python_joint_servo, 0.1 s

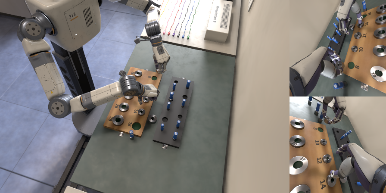R joints 43 22 -46 95 59 -75 -21, 542 -19 71, 1 -1 -100, 36 93 -1, 64, tips 15 7 124, 23 86 125, 6 87 125, -10 40 65, -22 39 59. L joints 29 50 -41 126 41 -73 29, 474 175 90, 1 0 -100, -90 43 0, 24, tips 15 -27 124, 24 -66 126, 5 -66 125, -10 -41 57, -22 -41 51. Torso joints 779. Camera 921 -539 1009, -35 46 -82, 80 61 0
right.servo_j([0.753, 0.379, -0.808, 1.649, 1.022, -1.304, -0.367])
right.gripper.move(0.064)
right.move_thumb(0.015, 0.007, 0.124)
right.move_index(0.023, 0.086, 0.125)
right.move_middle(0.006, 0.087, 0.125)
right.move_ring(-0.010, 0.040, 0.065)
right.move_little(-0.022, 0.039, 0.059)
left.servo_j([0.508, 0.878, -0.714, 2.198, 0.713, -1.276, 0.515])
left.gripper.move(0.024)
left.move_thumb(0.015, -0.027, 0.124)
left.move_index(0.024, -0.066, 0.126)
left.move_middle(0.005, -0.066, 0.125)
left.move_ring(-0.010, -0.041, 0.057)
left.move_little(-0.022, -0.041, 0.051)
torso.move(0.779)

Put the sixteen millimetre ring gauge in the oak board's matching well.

right.servo_j([0.834, 0.371, -0.792, 1.474, 1.204, -1.342, -0.658])
right.gripper.move(0.065)
right.move_thumb(0.015, 0.006, 0.124)
right.move_index(0.023, 0.087, 0.125)
right.move_ring(-0.010, 0.040, 0.066)
right.move_little(-0.021, 0.039, 0.060)
left.servo_j([0.482, 0.853, -0.765, 2.169, 0.719, -1.197, 0.412])
left.gripper.move(0.009)
left.move_thumb(0.018, -0.047, 0.118)
left.move_index(0.022, -0.054, 0.122)
left.move_middle(0.005, -0.058, 0.122)
left.move_little(-0.021, -0.042, 0.051)
